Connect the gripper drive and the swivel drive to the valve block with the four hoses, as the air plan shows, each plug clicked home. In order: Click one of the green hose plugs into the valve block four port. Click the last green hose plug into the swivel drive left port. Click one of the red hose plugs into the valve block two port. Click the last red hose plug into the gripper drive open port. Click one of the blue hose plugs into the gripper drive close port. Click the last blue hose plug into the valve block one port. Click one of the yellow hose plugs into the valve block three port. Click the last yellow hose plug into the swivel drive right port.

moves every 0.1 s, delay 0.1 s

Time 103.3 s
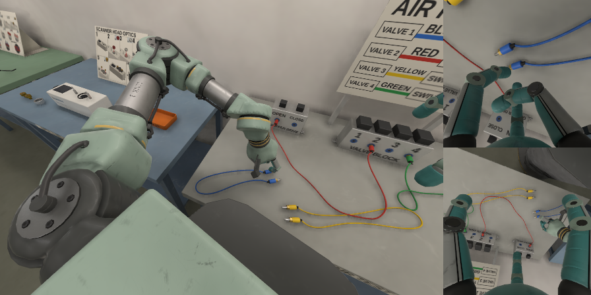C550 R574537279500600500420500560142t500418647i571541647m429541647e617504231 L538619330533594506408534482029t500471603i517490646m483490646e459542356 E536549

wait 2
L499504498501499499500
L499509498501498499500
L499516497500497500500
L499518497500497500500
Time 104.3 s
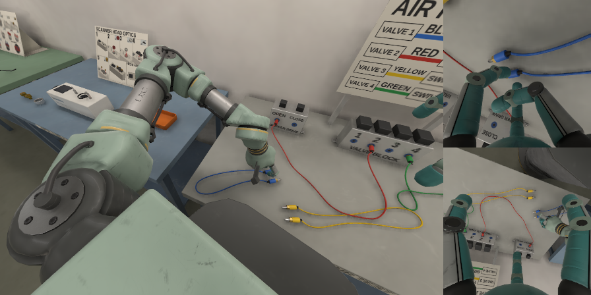C550 R574537279500600500420500560142t500418647i571541647m429541647e617504231 L538627330534594508409534479029t500471603i517490646m483490646e461548356 E536549

L500505499
L500502499
hold
hold
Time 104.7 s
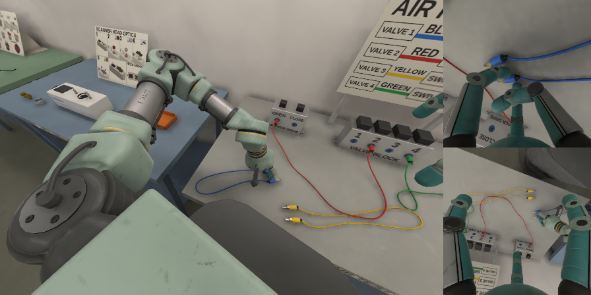C550 R574537279500600500420500560142t500418647i571541647m429541647e617504231 L538629330533594508409534478029t500471603i517490646m483490646e461549356 E536549

hold
Li488507497m513508495
Li484509491m516509491
Li484509491m516509491
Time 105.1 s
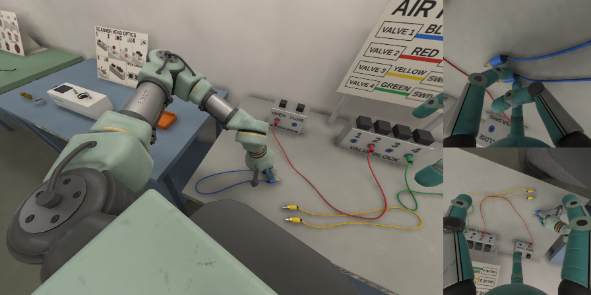C550 R574537279500600500420500560142t500418647i571541647m429541647e617504231 L538629330533594508409534478021t500471603i512493645m489494645e461549356 E536549

Li484508490m516507490
Li482505490m517505490
Li482503490
hold
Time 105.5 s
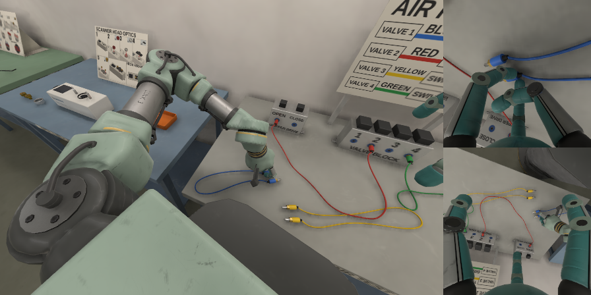C550 R574537279500600500420500560142t500418647i571541647m429541647e617504231 L538629330534594508409534478019t500471603i512498644m489499643e461549356 E536549

Lt500501498m517502490
hold
hold
hold
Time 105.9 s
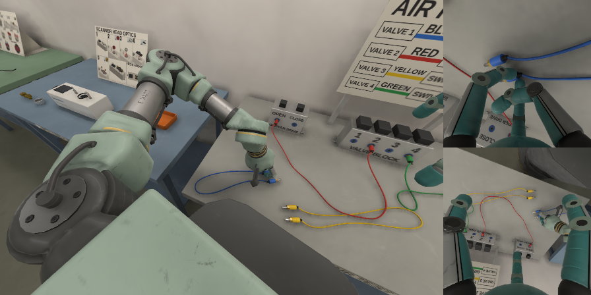C550 R574537279500600500420500560142t500418647i571541647m429541647e617504231 L538629330533594508409534478018t500472601i512497644m489499643e461549356 E536549

hold
L499496499
L499491499
L501482501500499500500
L504474504501496500500
L511467510501491500500
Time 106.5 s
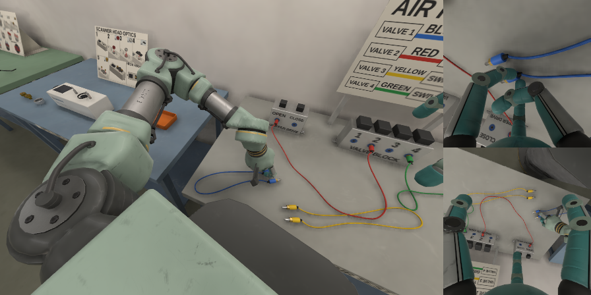C550 R574537279500600500420500560142t500418647i571541647m429541647e617504231 L538627330533594508409534478018t500472601i511497644m489500643e460546356 E536549

L518463517500485500500
L529465527500476499500t500500499
L499500498500501500500
hold
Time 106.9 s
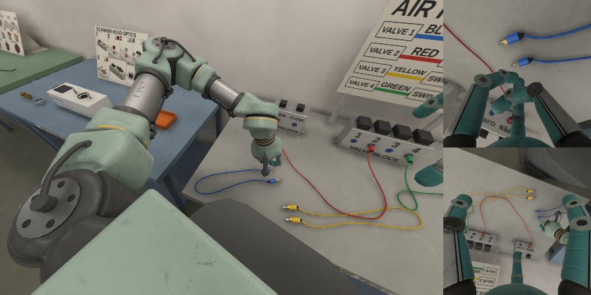C550 R574537279500600500420500560142t500418647i571541647m429541647e617504231 L544616336532594514414535463010t500472600i505497641m495501639e465540356 E536549

Lt500500501
hold
Lt500499502
Li494501499m506499500
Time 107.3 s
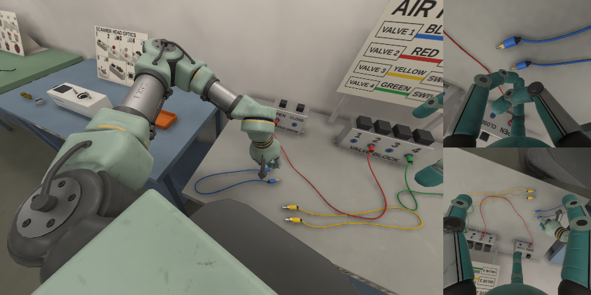C550 R574537279500600500420500560142t500418647i571541647m429541647e617504231 L541620332533594511410535472010t500472601i505497641m495501639e462543356 E536549

Li514492506m487489507
hold
Lt500501498i512493503m488491504
Lm493495502
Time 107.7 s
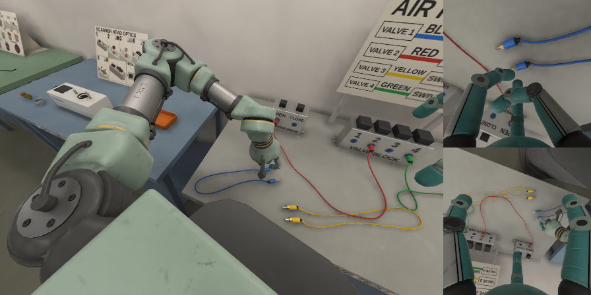C550 R574537279500600500420500560142t500418647i571541647m429541647e617504231 L540620332533594510410534472026t500471602i516491646m485492645e462543356 E536549

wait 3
Lt500500501
hold
Lt500499502
hold
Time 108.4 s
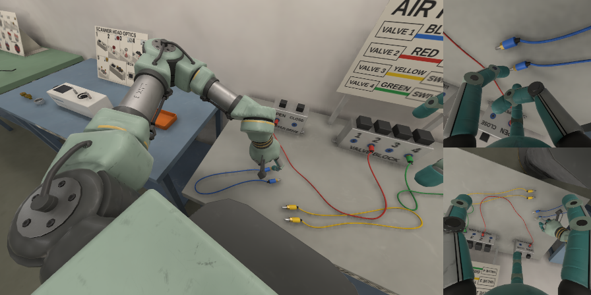C550 R574537279500600500420500560142t500418647i571541647m429541647e617504231 L541620332533594510410534472033t500471602i519489646m481488646e462543356 E536549

hold
L498498499
L496498499500499500500
L494497499
L493497498
L493497498
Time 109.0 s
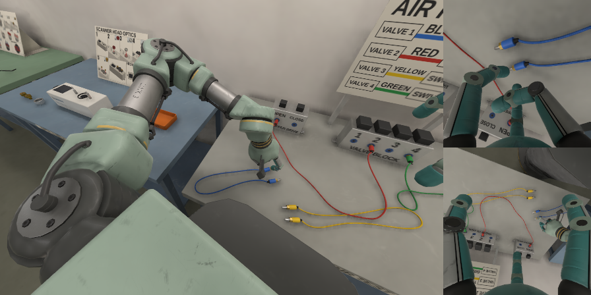C550 R574537279500600500420500560142t500418647i571541647m429541647e617504231 L539620332533594511411534472033t500471602i519489646m481488646e460543356 E536549

L494498498
L496498499
hold
hold
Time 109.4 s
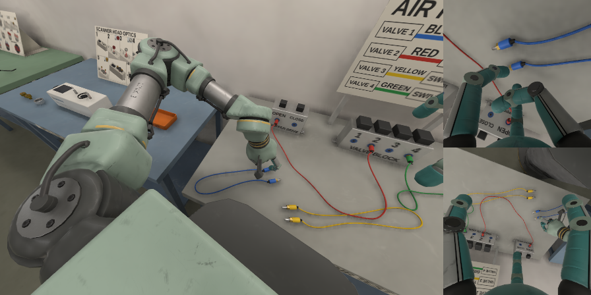C550 R574537279500600500420500560142t500418647i571541647m429541647e617504231 L538620332533594511411534471033t500471602i519489646m481488646e459542356 E536549

hold
hold
L499504498500499500500
L499509497500498500500
L499516497500497500500
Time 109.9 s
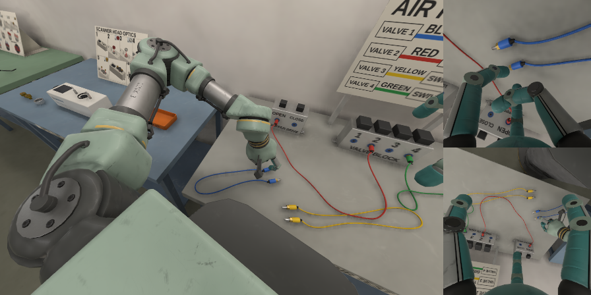C550 R574537279500600500420500560142t500418647i571541647m429541647e617504231 L538620332533594511411534471033t500471602i519489646m481488646e459543356 E536549

L500519497500497500500
L500519498
L499517498
L499513499
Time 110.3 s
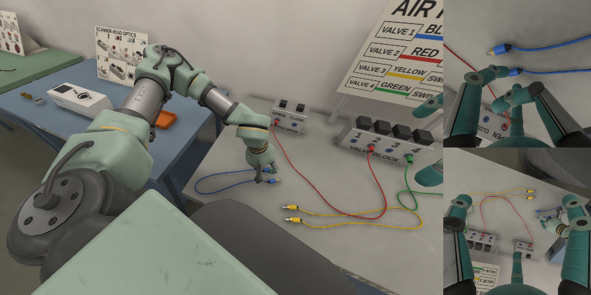C550 R574537279500600500420500560142t500418647i571541647m429541647e617504231 L538626331532594512412534468033t500471602i519489646m481488646e461548356 E536549

L499509499
L500505499
hold
hold
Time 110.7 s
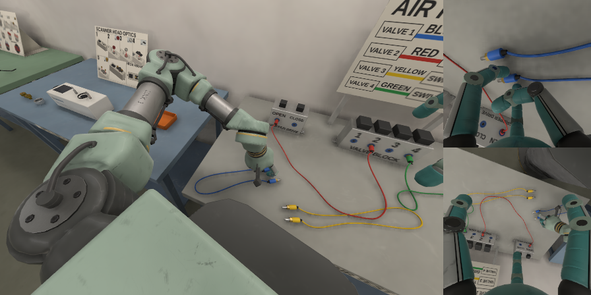C550 R574537279500600500420500560142t500418647i571541647m429541647e617504231 L538630331532594512412534468033t500471602i519489646m481488646e461550356 E536549

hold
hold
hold
Li490506499m511506498
Li484509491m516510491
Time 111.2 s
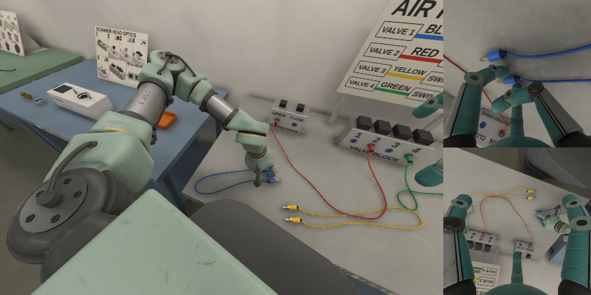C550 R574537279500600500420500560142t500418647i571541647m429541647e617504231 L538630331532594512412534468033t500471602i519489646m481489646e461550356 E536549

Li484509491m516510491
Li485509490m515509490
Li483506489m517505489
Li482504490m517504490
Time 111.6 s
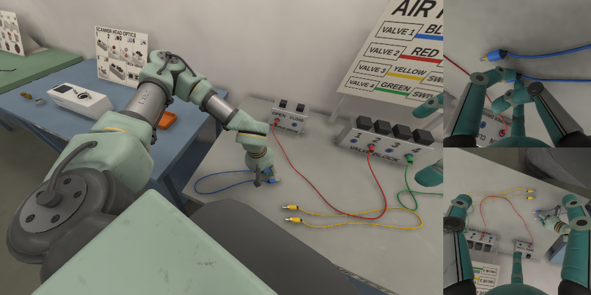C550 R574537279500600500420500560142t500418647i571541647m429541647e617504231 L538630331532594512412534468019t500471602i512498642m488498642e461550356 E536549

Lt500500499i483502490
Lt500501498
hold
hold
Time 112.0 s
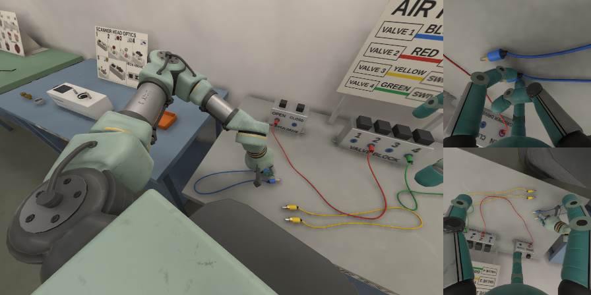C550 R574537279500600500420500560142t500418647i571541647m429541647e617504231 L538630331532594512412534468018t500472600i512498642m488499642e461550356 E536549

hold
L499496499
L499491500
L501482501500498500500
L504474503500496500500
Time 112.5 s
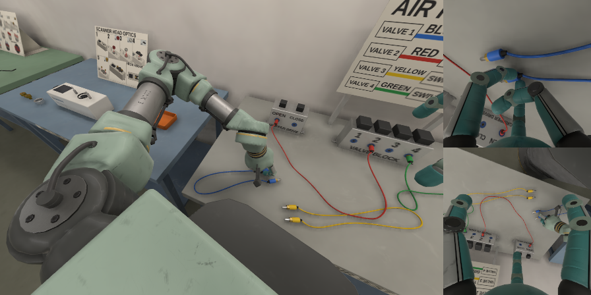C550 R574537279500600500420500560142t500418647i571541647m429541647e617504231 L538628331532594512412534468018t500472600i511498642m488499642e461548356 E536549

L510467509500492500500
L518463516500487500500
L529465526500479500500
L539471534500472499500
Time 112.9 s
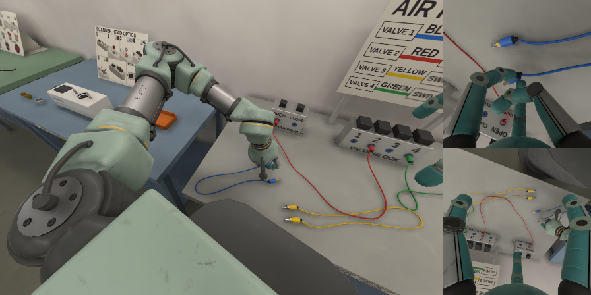C550 R574537279500600500420500560142t500418647i571541647m429541647e617504231 L541619335531594514415534460010t500472600i505497639m494501639e464542356 E536549

L547481542501466499500
L498500498500501500500
L483505484t500500501
Lt500499501
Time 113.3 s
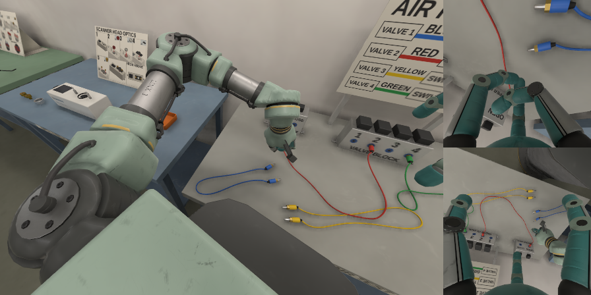C550 R574537279500600500420500560142t500418647i571541647m429541647e616504231 L549614343527594520425534443010t500472600i505497639m495502638e467540355 E536549

Lt500499502
hold
Li494503499m506498500
Lt500501498i515492508m486487508
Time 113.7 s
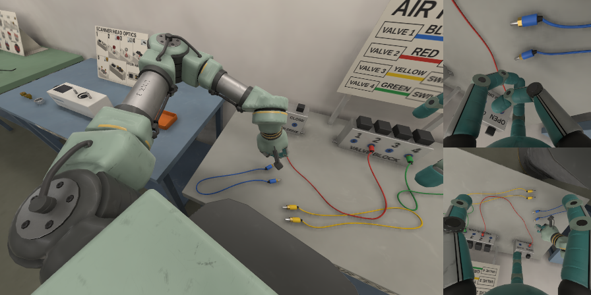C550 R574537279500600500420500560142t500418647i571541647m429541647e618504231 L545615339530594518420534451010t500472602i505497639m495502638e466540355 E536549

Lm487488507
Lm487490505
Lm494496502
hold
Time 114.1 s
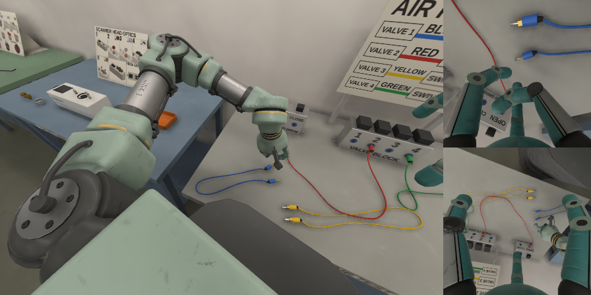C550 R574537279500600500420500560142t500418647i571541647m429541647e617504231 L545616339529594517420534451030t500472600i518490646m482490646e466540355 E536549

Li501499500
Lt500499501
Lt500499502
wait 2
L497501496
L494503493
L491507490500501500500
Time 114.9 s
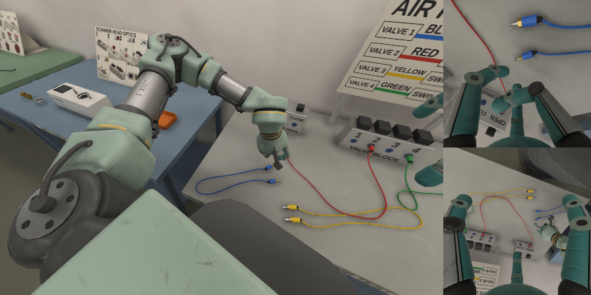C550 R574537279500600500420500560142t500418647i571541647m429541647e617504231 L544616338529594517419534451033t500471602i520489646m481489646e466540355 E536549

L489509488
L488509487
L490507489500501500500
L493504492
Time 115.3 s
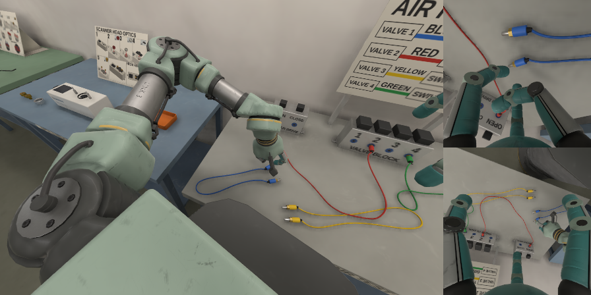C550 R574537279500600500420500560142t500418647i571541647m429541647e617504231 L541619335529594517419534452033t500471602i520489646m481489646e465542356 E536549

hold
hold
hold
hold
L499504499
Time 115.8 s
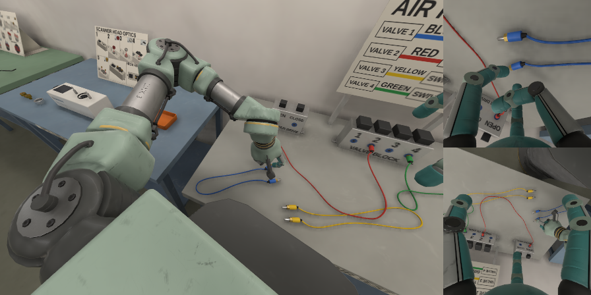C550 R574537279500600500420500560142t500418647i571541647m429541647e617504231 L540620334530594517419534453033t500471602i520489646m481489646e464543356 E536549

L499510499
L499517499
L499520499501501500500
L499520499
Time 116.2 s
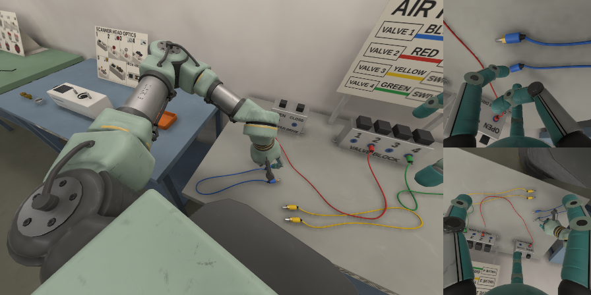C550 R574537279500600500420500560142t500418647i571541647m429541647e617504231 L540623334530594517419534453033t500471602i520489646m481489646e465546356 E536549

L500517498
L500514498500500500500
L500510499
hold
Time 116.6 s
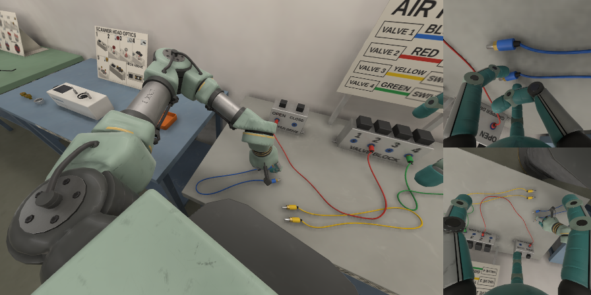C550 R574537279500600500420500560142t500418647i571541647m429541647e617504231 L540629334530594517418534453033t500471602i520489646m481489646e466549356 E536549

hold
hold
hold
Li489506498m511506498
Li484509491m516509491
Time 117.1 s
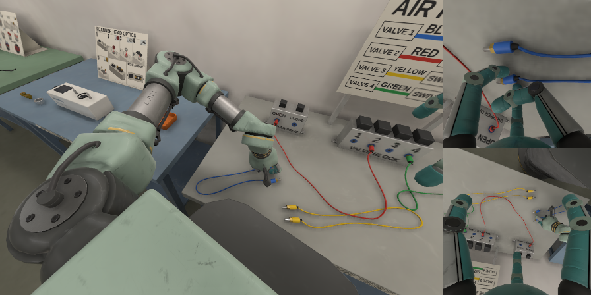C550 R574537279500600500420500560142t500418647i571541647m429541647e617504231 L540630334529594517418534453033t500471602i520489646m481489646e466550356 E536549

Li484509491m516509491
Li484509490m516509490
Li483506489m517505489
Li483503490
